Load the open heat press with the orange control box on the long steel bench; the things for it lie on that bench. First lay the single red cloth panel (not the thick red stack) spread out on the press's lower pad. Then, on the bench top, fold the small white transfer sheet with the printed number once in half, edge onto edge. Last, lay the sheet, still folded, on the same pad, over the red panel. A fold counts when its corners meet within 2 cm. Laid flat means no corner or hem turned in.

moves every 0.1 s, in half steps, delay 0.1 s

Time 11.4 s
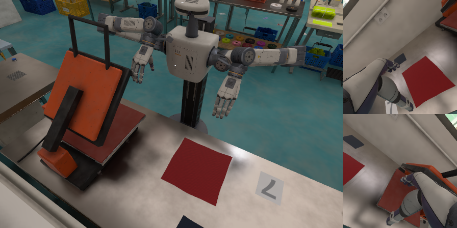C547 R470640444500600500451500413096t515488623i521606624m504606625r487607622l472604602e413607511 L555646398500600500549500587096t515512623i521394624m504394625r487393622l472396602e643615449

hold
B500505500
B500516500
B500532500
B500546500
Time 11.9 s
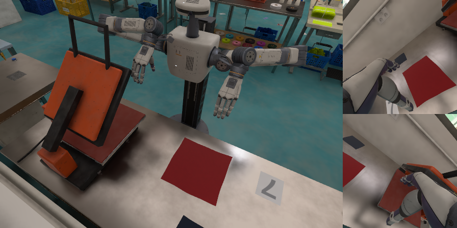C547 R472640443501600500451500413096t515488623i521606624m504606625r487607622l472604602e415607510 L557646397500600500549500587096t515512623i521394624m504394625r487393622l472396602e645615448

B500557500
B500561500
B500557500
B500549500
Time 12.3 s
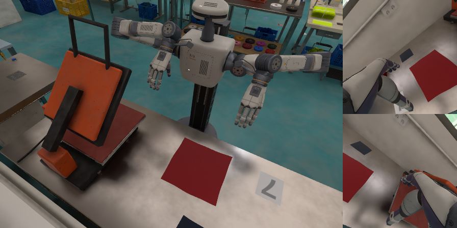C547 R494640431500600500451500413096t515488623i521606624m504606625r487607622l472604602e434607500 L579646384500600500549500587096t515512623i521394624m504394625r487393622l472396602e664615438

B500537500
B500521500
hold
hold
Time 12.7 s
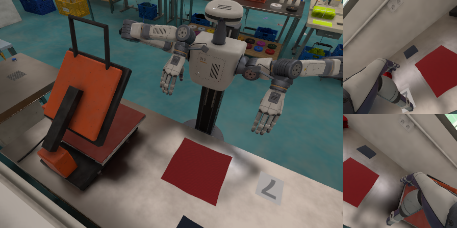C547 R506639424500600500451500413096t515488623i521606624m504606625r487607622l472604602e448607492 L591646377499600500549500587096t515512623i521394624m504394625r487393622l472396602e678615430

hold
hold
hold
hold
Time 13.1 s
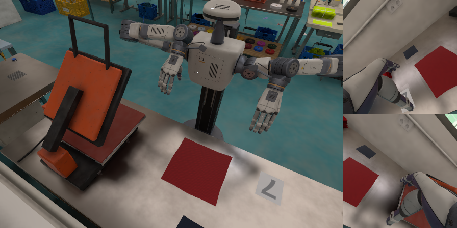C547 R504640425500600500451500413096t515488623i521606624m504606625r487607622l472604602e448607492 L589646379500600500549500587096t515512623i521394624m504394625r487393622l472396602e678615430

hold
hold
hold
R500492500e500492500 L500492500e500492500
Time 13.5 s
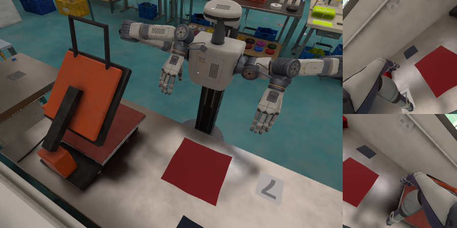C547 R505640425500600500451500413096t515488623i521606624m504606625r487607622l472604602e448607492 L590646378500600500549500587096t515512623i521394624m504394625r487393622l472396602e678615430

R502476499e500478500 L502478499e500478500
R500458500e500462500 L500460500e500460500
R500446500e502450499 L500446500e498450501
R500442500e503448501 L500440500e499446503
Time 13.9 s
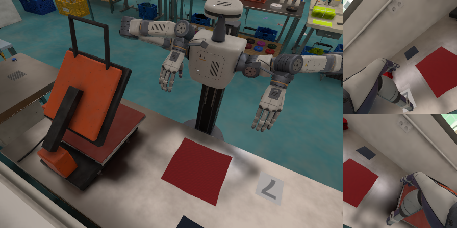C547 R505634425500600500451500413096t515488623i521606624m504606625r487607622l472604602e448603492 L590640378500600500549500587096t515512623i521394624m504394625r487393622l472396602e678611430

R500452500e500454500 L500452500e498454501
R500456500e500456500 L500458500e500456500
R500458500e500456500 L500458500e500456500
R500462500e500458500 L500460500e502458499
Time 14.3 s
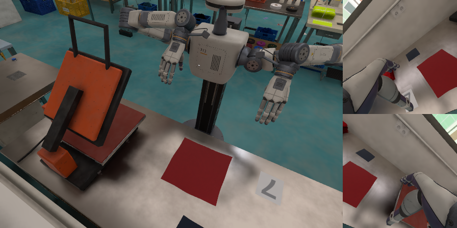C547 R505624425500600500451500413096t515488623i521606624m504606625r487607622l472604602e448593492 L590630378500600500549500587096t515512623i521394624m504394625r487393622l472396602e677601430

R500476500e497466499 L501474502e503470497
hold
hold
hold
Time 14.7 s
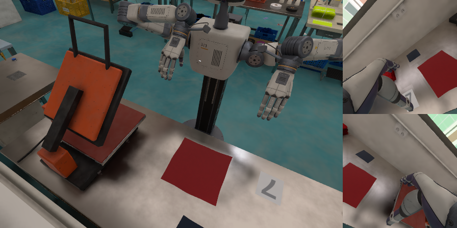C547 R505620425500600500451500413096t515488623i521606624m504606625r487607622l472604602e448586492 L590626379500600500549500587096t515512623i521394624m504394625r487393622l472396602e678595430

L499498498
hold
hold
L503500497
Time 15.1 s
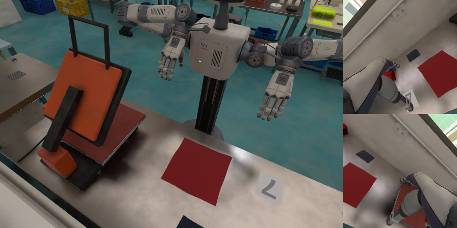C547 R505620425500600500451500413096t515488623i521606624m504606625r487607622l472604602e448587492 L590626378500600500549500587096t515512623i521394624m504394625r487393622l472396602e678595430

L510502486499496503500
L523506468498492507500
L534510454498488511500e518540502
L547520441498484513500e522552503
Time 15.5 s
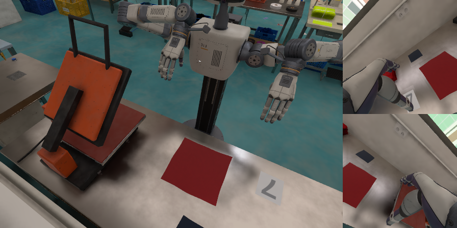C547 R505620425500600500451500413096t515488623i521606624m504606625r487607622l472604602e448587492 L592627374497600499546502589096t515512623i521394624m504394625r487393622l472396602e679597430

L555530429499482515500e521566499
L561546421499480515500e522582496
L565564415502478516500e516596492
L560584413504478516500e508602487
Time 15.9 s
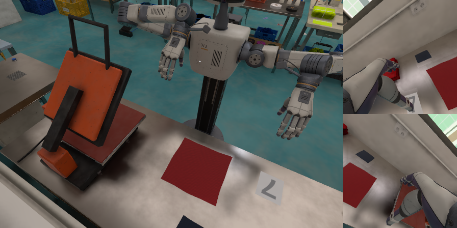C547 R505620425500600500451500413096t515488623i521606624m504606625r487607622l472604602e448587492 L603634360486599498533507594096t515512623i521394624m504394625r487393622l472396602e683610429

Re500500500 L549606412505480513500e495614481
L533628416505482509500e482618473
L511642424506486506500e467622467
L484656433507490502500
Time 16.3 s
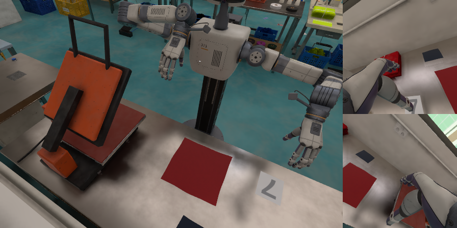C547 R505620425500600500451500413096t515488623i521606624m504606625r487607622l472604602e448587492 L612655343478598499520505598096t515512623i521394624m504394625r487393622l472396602e683632426

L454658444506496500500
L427658456507504495500e425604457
L404644469505510492500e416586456
L384632480502514489500e408576457
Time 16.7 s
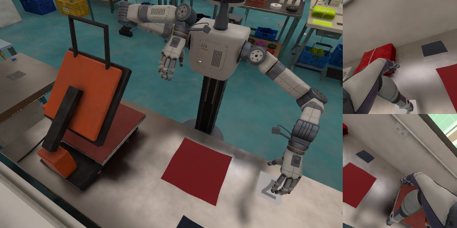C547 R505620425500600500451500413096t515488623i521606624m504606625r487607622l472604602e448587492 L602686333479598505520499598096t515512623i521394624m504394625r487393622l472396602e671655418

L373614488497516486500e402564459
L372596497495518485500e404552462
L374574503493520486500e407538467
L384558508493520486500e413528472
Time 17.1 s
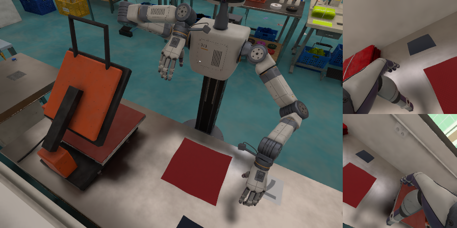C547 R505620425500600500451500413096t515488623i521606624m504606625r487607622l472604602e448587492 L578708331488599506531498595096t515512623i521394624m504394625r487393622l472396602e652668410

L397542509491520486500e424518477
L412530510491516488500e436514483
L432520507493514492500e450508486
L455512506494508494500e469504492
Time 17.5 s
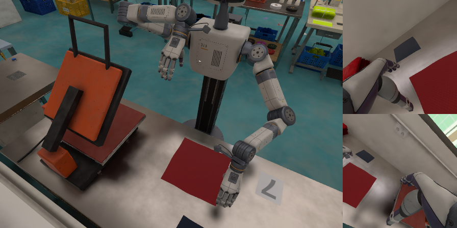C547 R505620425500600500451500413096t515488623i521606624m504606625r487607622l472604602e448587492 L558716332498600502542499591096t515512623i521394624m504394625r487393622l472396602e637672405

L478506504
hold
L500500500
hold
hold
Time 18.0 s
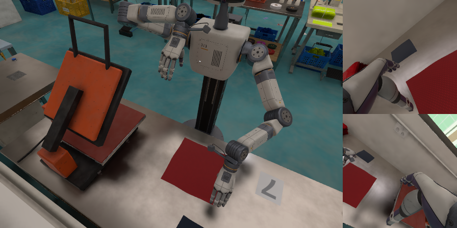C547 R505620425500600500451500413096t515488623i521606624m504606625r487607622l472604602e448587492 L554717333500600500545500589096t515512623i521394624m504394625r487393622l472396602e632673404

R500500500
R502502499501500496500
R508506499501502491500
R514510497503506484500
R522514496502510476500e497506499
R530516495503512467500e496508499
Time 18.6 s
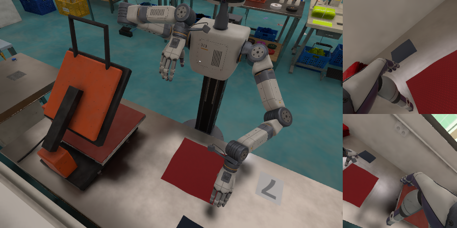C547 R506621424505600501450503414096t515488623i521606624m504606625r487607622l472604602e448588491 L554717333500600500545500589096t515512623i521394624m504394625r487393622l472396602e632673404

R537518495505516460500e494512500
R543518495508520452500e492518496 L500500500500502500500
R547518496512524445500e490520497 L500500500
R553512494514528438500e489522498
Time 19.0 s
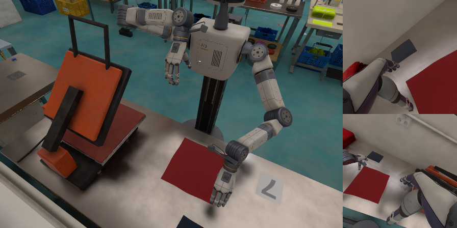C547 R514624424532595502444520420096t515488623i521606624m504606625r487607622l472604602e447590491 L554718333500600500545500589096t515512623i521394624m504394625r487393622l472396602e632673404

R557508492518536432500e489524498
R558500490525542427500e490528495
R557492488531546421500e488532496
R555482482538550416500e487532498
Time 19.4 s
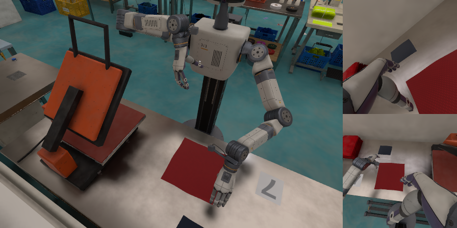C547 R527625422570571500444555438096t515488623i521606624m504606625r487607622l472604602e445595490 L554718333500600500545500589096t515512623i521394624m504394625r487393622l472396602e633673404

R547474477545556414500e487534498
R535468468553560411500e487536498
R524462460562564406500e485538501
R510460452570564405500e485542501
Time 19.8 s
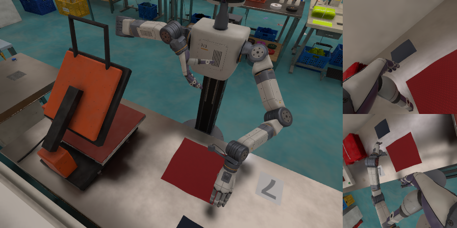C547 R538618417596522481474594478096t515488623i521606624m504606625r487607622l472604602e442601489 L554717333500600500545500589096t515512623i521394624m504394625r487393622l472396602e633673404

R494460443577564402500e487542500
R476464434585564399500e488542502
R458474426592564395500e489540504
R442486423596560393500e489546504
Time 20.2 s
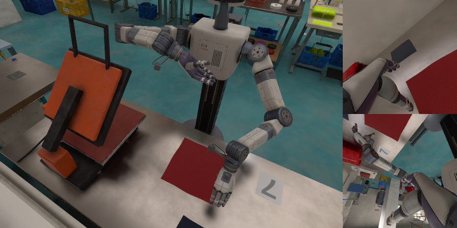C547 R538610406583485446531593521096t515488623i521606624m504606625r487607622l472604602e440609489 L554717333500600500545500589096t515512623i521394624m504394625r487393622l472396602e633673404

R428498419597558393500
R415516418600556388500
R406532421597554386500
R400550428597552384500
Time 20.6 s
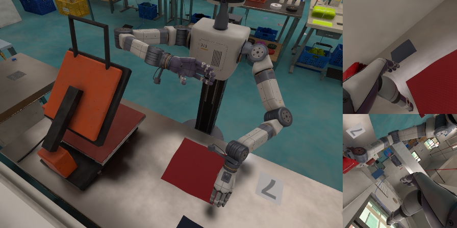C547 R522608387534494406594511533096t515488623i521606624m504606625r487607622l472604602e438617490 L554717333500600500545500589096t515512623i521394624m504394625r487393622l472396602e633673404

R396566429593552381500
R397588416585556382500
R419610393570560398500e524570453
R453626381556560425500e547574424
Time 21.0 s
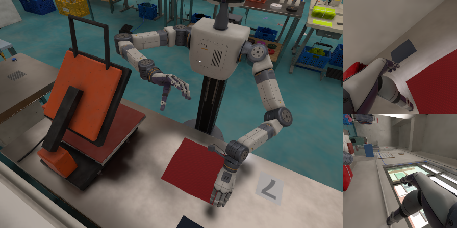C547 R501622372512540409570432479096t515488623i521606624m504606625r487607622l472604602e437626491 L554717333500600500545500589096t515512623i521394624m504394625r487393622l472396602e633673404

R495500493501502497500
hold
hold
hold
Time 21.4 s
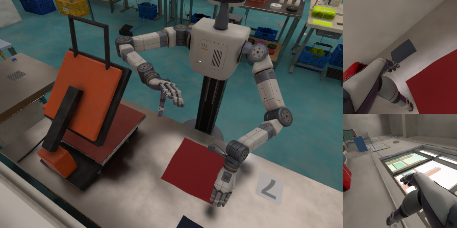C547 R499624370512544411563427473096t515488623i521606624m504606625r487607622l472604602e438627490 L555717333500600500545500589096t515512623i521394624m504394625r487393622l472396602e633673404

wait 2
L497502499 B500501500
L494502500 B500503500
L491502503 B500505500
L487502505 B500506500
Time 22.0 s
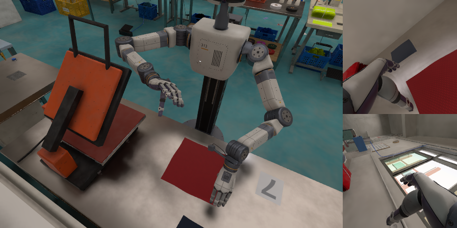C547 R500624370512544411563427473096t515488623i521606624m504606625r487607622l472604602e438627490 L554717333500600500545500589096t515512623i521394624m504394625r487393622l472396602e633673404

L486502507 B500508499
L483500511 B500510499
L481498511 B500511500
L479500512 B500512500
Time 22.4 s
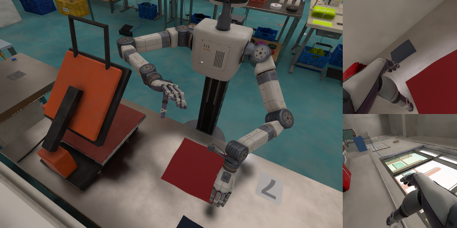C547 R502624368512544411563427473096t515488623i521606624m504606625r487607622l472604602e441628488 L554717333500600500546500589096t515512623i521394624m504394625r487393622l472396602e634673402

L475500513 B500514500
L471500515 B500515500
L471500515 B500516500
L470500517 B500517500
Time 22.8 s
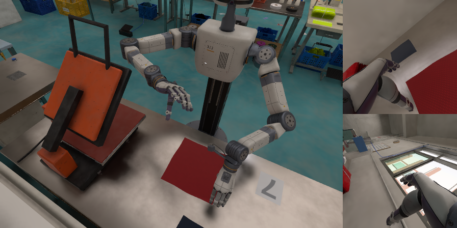C547 R508624365512544411563427473096t515488623i521606624m504606625r487607622l472604602e446627485 L554717333500600500545500589096t515512623i521394624m504394625r487393622l472396602e636674399

L468500518 B500517500
L470500517 B500517500
L470502517 B500517499
L468500518 B500517499
